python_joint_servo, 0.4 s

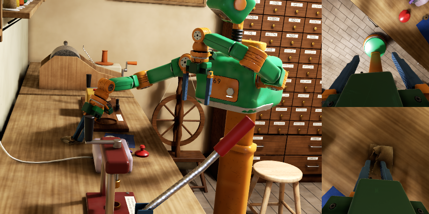R joints 13 63 -9 81 56 -61 11, 430 -440 17, 50 -14 -86, -24 -97 2, 23. L joints 112 2 -76 91 -67 103 -85, 277 -30 226, 0 0 -100, 0 -100 0, 80. Torso joints 804. Camera 1732 752 607, -82 -52 -25, -55 83 8
right.servo_j([0.234, 1.093, -0.151, 1.419, 0.978, -1.069, 0.198])
right.gripper.move(0.023)
left.servo_j([1.954, 0.028, -1.325, 1.583, -1.173, 1.804, -1.488])
left.gripper.move(0.080)
torso.move(0.804)

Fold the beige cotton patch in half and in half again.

right.servo_j([0.258, 1.080, -0.172, 1.419, 0.958, -1.089, 0.209])
right.gripper.move(0.008)
left.servo_j([1.955, 0.027, -1.325, 1.579, -1.173, 1.806, -1.490])
